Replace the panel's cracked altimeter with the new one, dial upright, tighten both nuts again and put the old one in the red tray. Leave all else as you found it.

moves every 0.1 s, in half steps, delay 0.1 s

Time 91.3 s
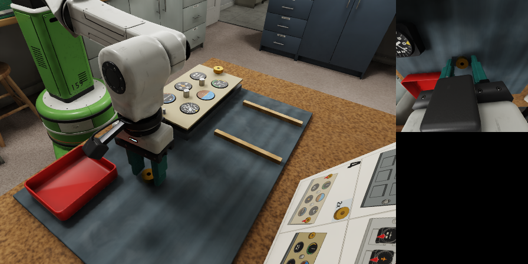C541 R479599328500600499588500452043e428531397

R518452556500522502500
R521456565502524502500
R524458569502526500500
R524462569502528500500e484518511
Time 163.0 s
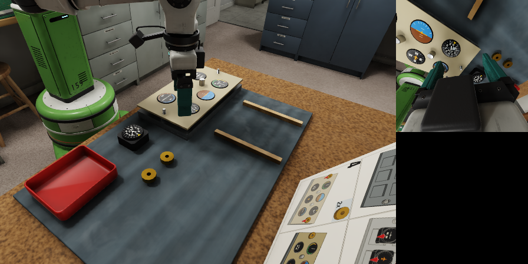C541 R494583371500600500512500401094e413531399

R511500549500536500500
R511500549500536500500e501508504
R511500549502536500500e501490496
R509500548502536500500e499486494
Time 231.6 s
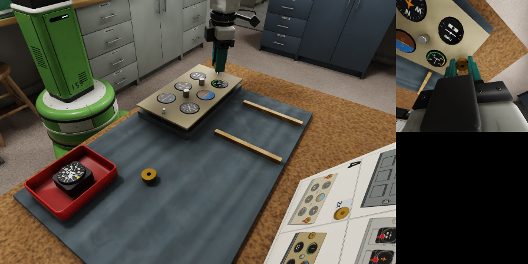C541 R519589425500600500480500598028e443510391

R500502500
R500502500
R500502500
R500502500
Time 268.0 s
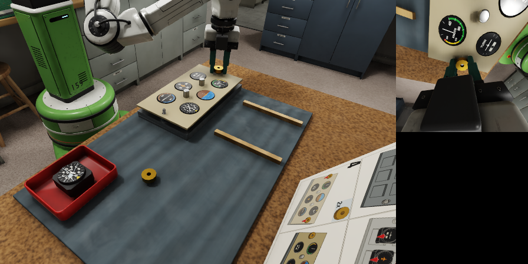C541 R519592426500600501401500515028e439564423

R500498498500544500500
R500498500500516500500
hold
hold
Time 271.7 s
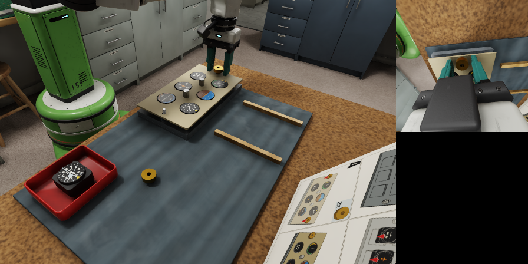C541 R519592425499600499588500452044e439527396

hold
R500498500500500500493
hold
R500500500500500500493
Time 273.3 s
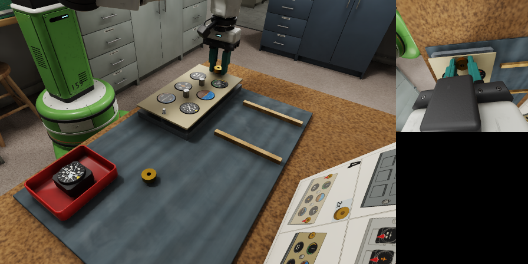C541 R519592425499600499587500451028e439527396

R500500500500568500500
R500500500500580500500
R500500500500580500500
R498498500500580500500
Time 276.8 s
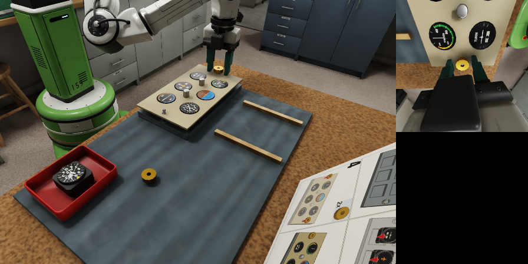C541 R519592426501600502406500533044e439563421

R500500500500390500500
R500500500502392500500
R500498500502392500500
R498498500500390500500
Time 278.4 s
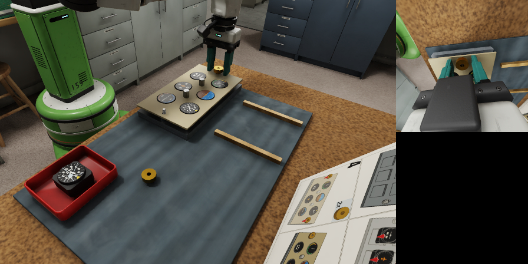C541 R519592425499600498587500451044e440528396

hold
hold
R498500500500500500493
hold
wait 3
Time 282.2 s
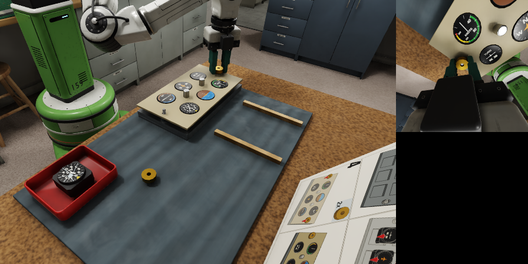C541 R519592426499600502403500475028e439562421

R500498500500580500500
R500498498500580500500
R500498500500568500500
R500498500500538500500
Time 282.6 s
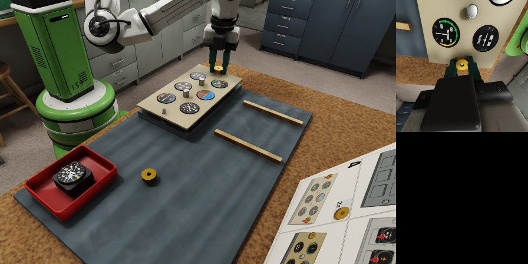C541 R519592426501600502406500534028e439564423

hold
hold
R500500500500500500516
hold
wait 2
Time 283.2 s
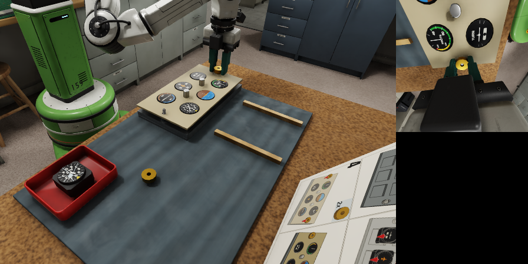C541 R519592426501600502413500549028e439564424

hold
hold
hold
hold
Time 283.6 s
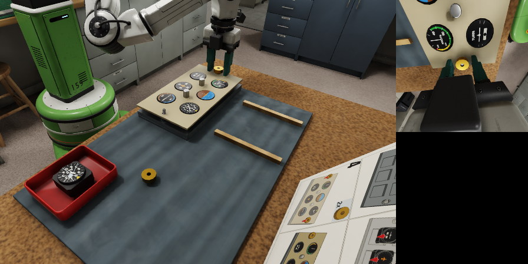C541 R519592426501600502413500549044e439564424

Re498490487
R498498500498500502500e496482477
Re498480477
R500500500498500502500
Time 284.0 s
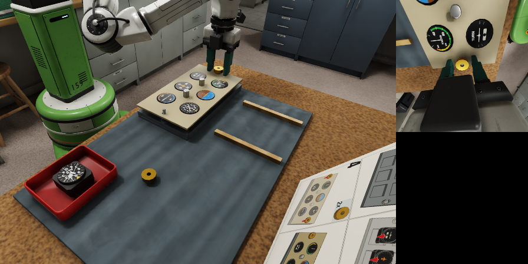C541 R519592426500600501413500549044e438562421

hold
hold
hold
R500498500500476500500
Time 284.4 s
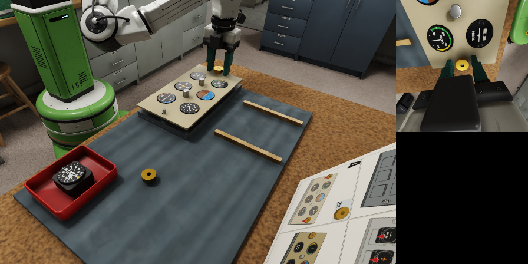C541 R519592426500600500413500549044e439561420

R500498500500432500500
R500498500500402500500
R500500500500392500500
R498500500502390500500
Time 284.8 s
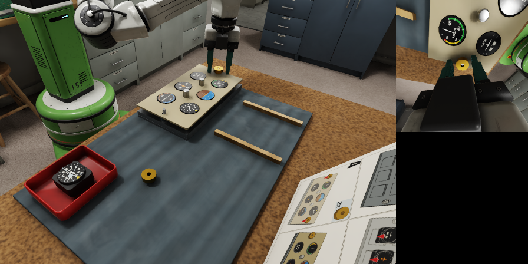C541 R519592426500600500400500499044e438557415

R498498500502390500500
R500498500500390500500
R500500500500390500500
R500500500502390500500
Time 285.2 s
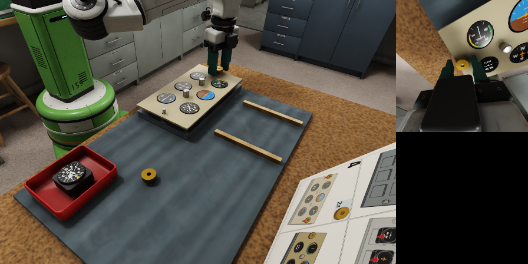C541 R519592426499600500433499426044e437547406

R500498500502392500500
R500498500500392500500
R498498500500390500500
R500498500500390500500
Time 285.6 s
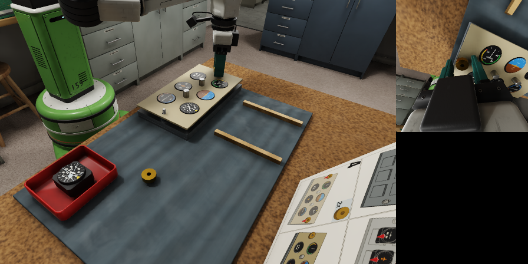C541 R519592425499600500508500400044e437537400

R500500500500390500500
R500500500500390500500
R500498500500400500500
R498498500500440500500
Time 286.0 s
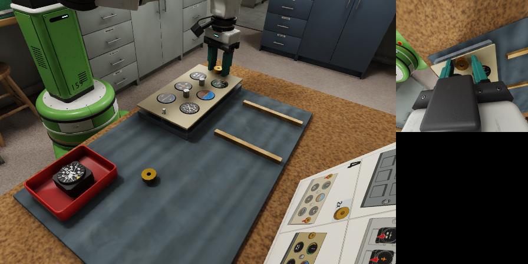C541 R519592425500600499578500437044e439527395

hold
R500500500
hold
hold
R500500500500500500493
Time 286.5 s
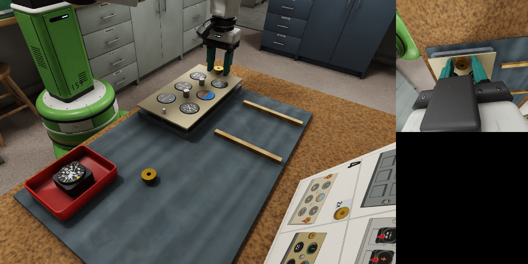C541 R519592425500600499587500451044e439524394

hold
hold
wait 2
R500498500500500500493
hold
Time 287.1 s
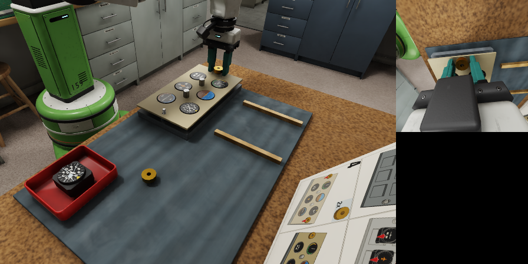C541 R519592425500600499587500451037e440524394

R500498500500500500493
hold
hold
hold
R500500500500500500493
R500500500500500500504
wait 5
R500500500500508500500
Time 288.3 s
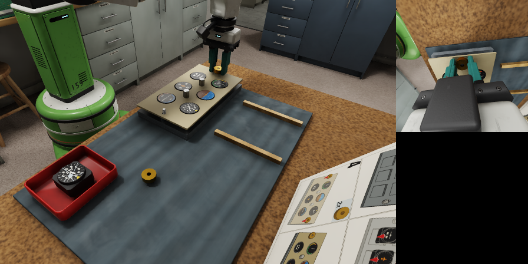C541 R519592425500600499587500451028e440524394

R500500500500536500500
R500500500500564500500
R500500500500578500500
R500498500500580500500
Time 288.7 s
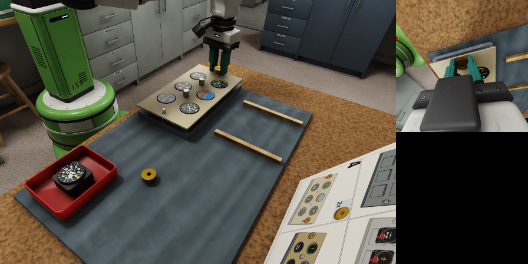C541 R519592425500600499572500431028e439528396

R500498500500580500500
R500498500500580500500
R500498500500582500500
R500498500500582500500
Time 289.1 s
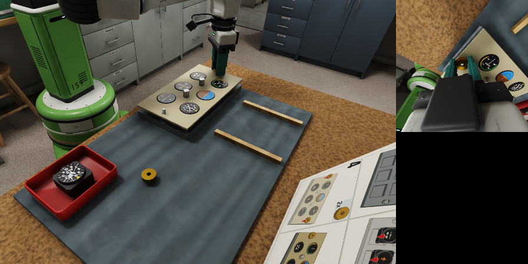C541 R519592425499600500521500402028e437536400

R500498500500580500500
R500500500500500500500
hold
hold
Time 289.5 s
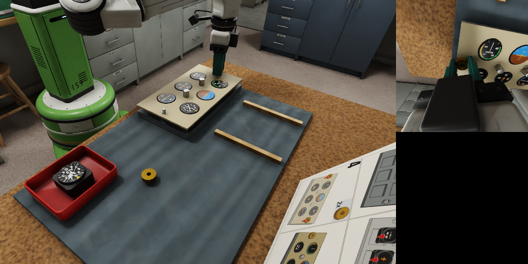C541 R519592425499600500483500401029e437542403

hold
hold
R500500500500500500516
hold
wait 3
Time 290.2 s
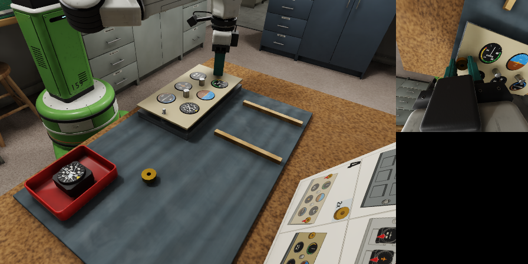C541 R519592425499600500490500401028e437541403

hold
hold
hold
R500498500500490500500
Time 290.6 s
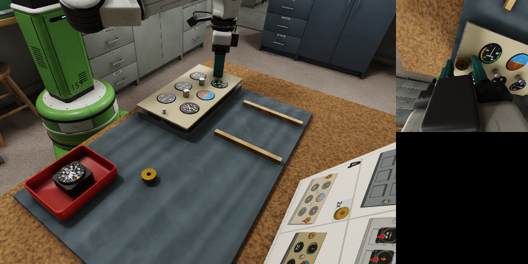C541 R519592425499600500490500400044e437541403

R500498500500450500500
R500500502500408500500
R498500502500390500500
R498498500500388500500
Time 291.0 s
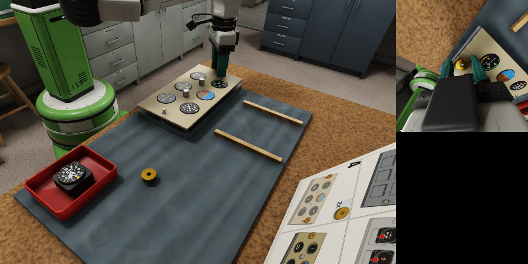C541 R519592425499600500535500406044e437537400

R500498500500398500500
R500500500500438500500
R500500500500478500500
hold
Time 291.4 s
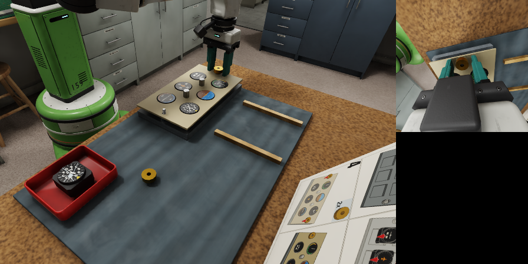C541 R519592425500600499581500442044e439529396

hold
hold
R500498500500500500493
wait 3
R500500500500502500493
hold
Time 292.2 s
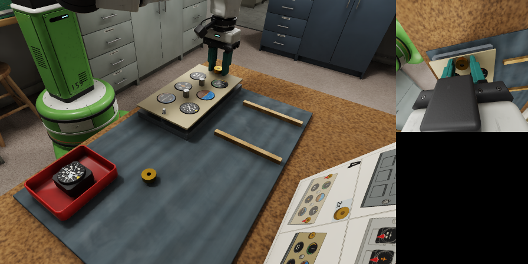C541 R519592425500600499581500442037e439528396

R500500500500500500493
hold
R500500500500500500493
hold
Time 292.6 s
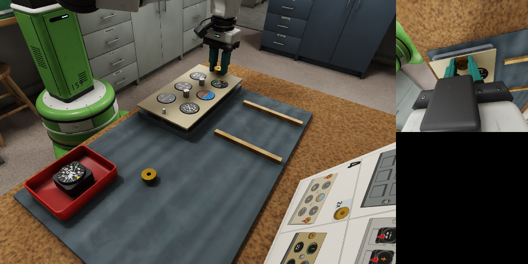C541 R519592425499600499581500441029e439528396

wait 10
R500500500500502500500
R500500500500510500500
R500500500500518500500
R500500500500522500500
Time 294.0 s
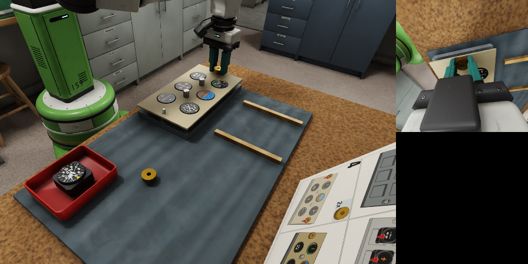C541 R519592425499600499580500440028e439529396

R500500500500518500500
R500500500500512500500
R500500500500510500500
R500500500500498500500
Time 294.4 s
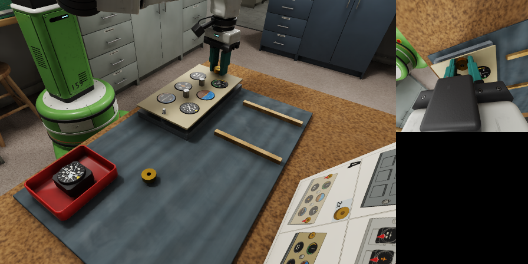C541 R519592425499600499573500432028e439530397

hold
hold
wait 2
R500500500500498500516
hold
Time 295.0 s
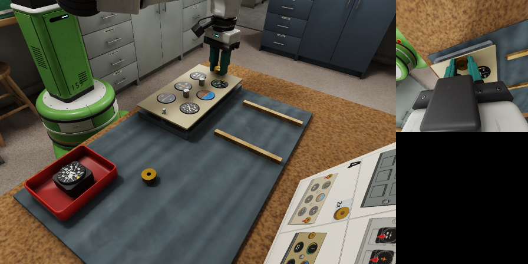C541 R519592425499600499573500432028e439530397

hold
hold
hold
hold
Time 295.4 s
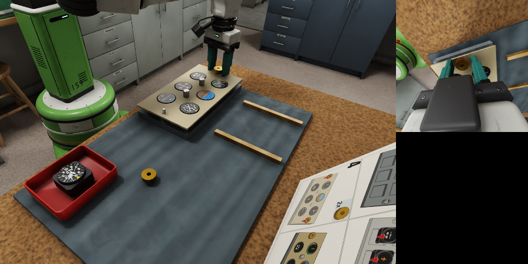C541 R519592425499600499574500432044e439530397

hold
R500488500
R498480500
R498476502
R500478502
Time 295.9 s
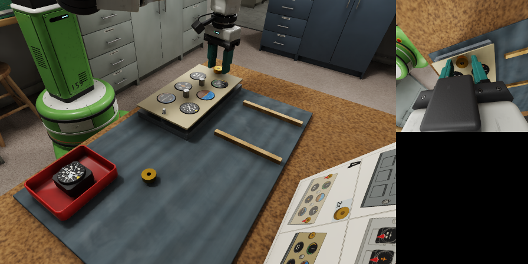C541 R519590425499600499574500432044e439529396

R502484500
R500494500
hold
hold
R496488489
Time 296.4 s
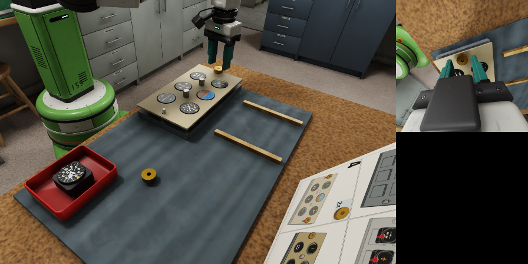C541 R519587425499600499574500432044e439528396

R490476476
R480478454
R475488436500498500500
R471496426
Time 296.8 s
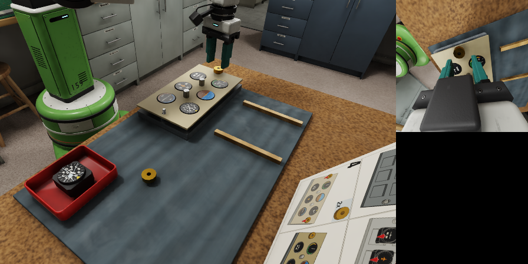C541 R517584420499600499574500433044e435526395

R469500423500496500500
R469500423e456480494
R467500423500496500500e458478494
R467502425e462484497
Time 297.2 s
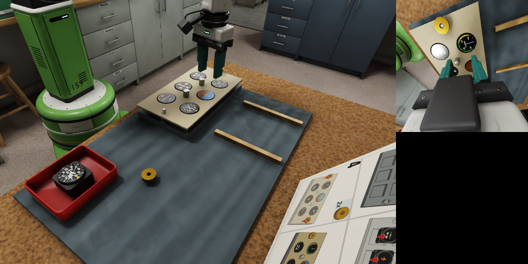C541 R510584404499600499575500434044e425522393

R469502425500498500500e465488500
R469500423500496500500e470484499
R469500423
R469500423498498500500
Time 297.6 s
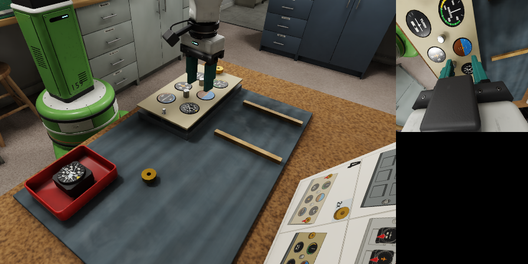C541 R503584387499600500577500436044e418519393

R471500426498496500500
R471500426
R471500424500498500500
R467500423500498500500e494486497
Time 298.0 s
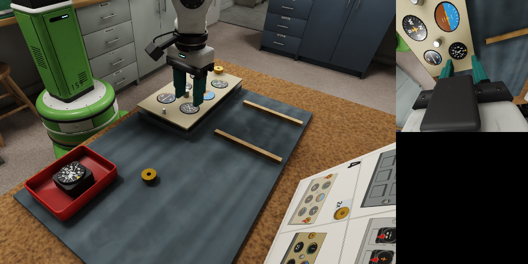C541 R497584371500600499578500438044e414517393

R467500425500496500500e494482497
R469500425
R471500426500498500500
R471500424498496500500
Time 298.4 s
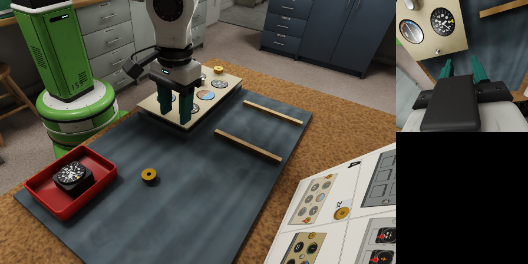C541 R490585355499600500580500440044e414514392

R469500423498496500500
R471500426
R472506430500498500500e525490494
R478534445
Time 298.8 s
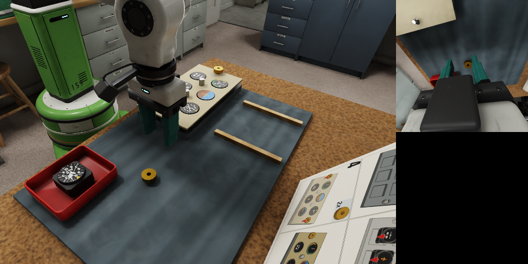C541 R484585338500600500581500441044e417513391

R484558463
R490560476
R493542482498500500500
R496522491
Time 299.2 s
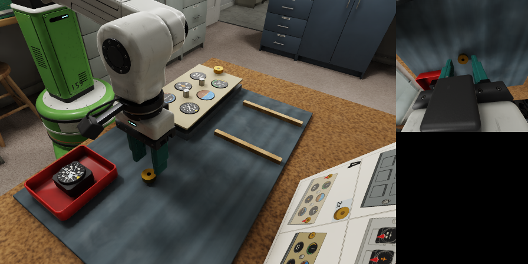C541 R480594329500600500582500442044e424517392

hold
R500500500
hold
hold
R500502500
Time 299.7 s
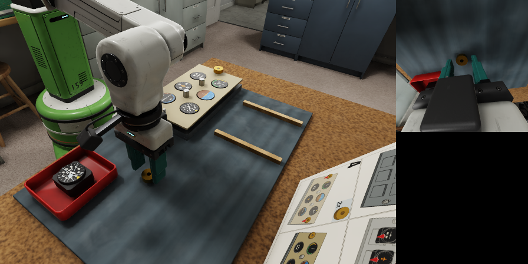C541 R479597328500600500582500442044e425518392

R500506500
R500512502
R500514502
R500516502
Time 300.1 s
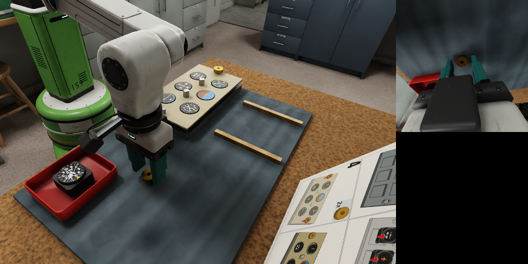C541 R479599328500600500582500442044e426519392

R500516500
R500512500
R500508500
hold
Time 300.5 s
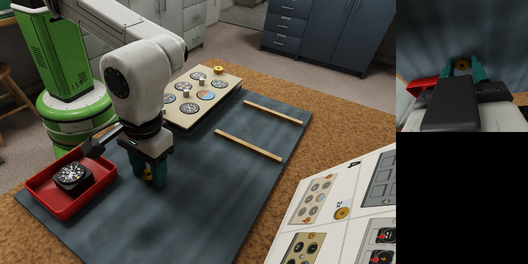C541 R479602328500600500582500442044e427521393

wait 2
R500500500500500500460
R500500500500500500460
R500500500500500500460
hold
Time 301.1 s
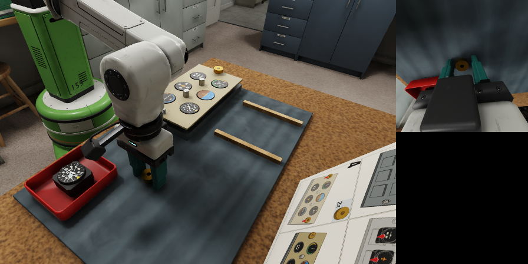C541 R479603328500600500582500442043e427521393

R500498502500500500462
hold
hold
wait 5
R500500500
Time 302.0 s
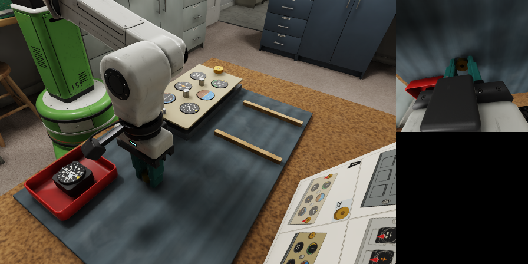C541 R479603328500600500582500442028e427521393

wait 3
R500486502500492500500
R499472504500484500500
R501458508500474500500e477472494
R501452516500466500500e471468493
